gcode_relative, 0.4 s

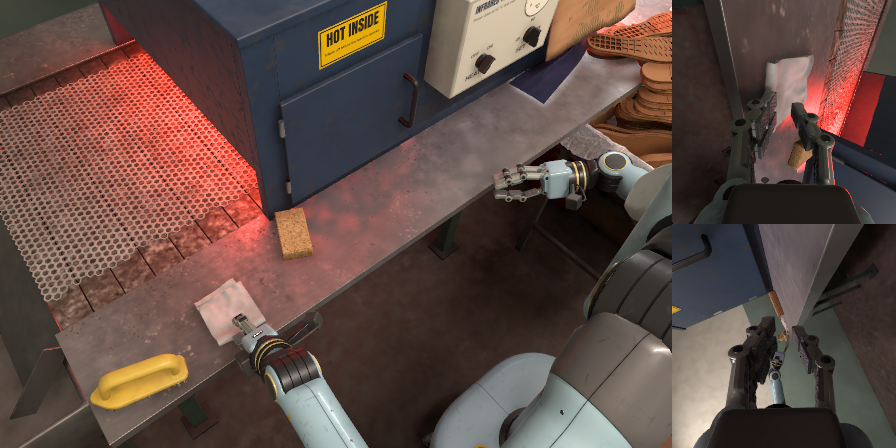R 415 -114 46, 60 77 -23, -37 0 -93, 20. L 479 495 36, 79 0 -61, 61 -3 79, 18. Camera 38 615 934, 47 -36 -81, -61 -79 0

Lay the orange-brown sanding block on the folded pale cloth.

T2 G91 G1 X-5.0 Y0.1 Z19.4 A0.3 B9.1 C-11.0 S21.0
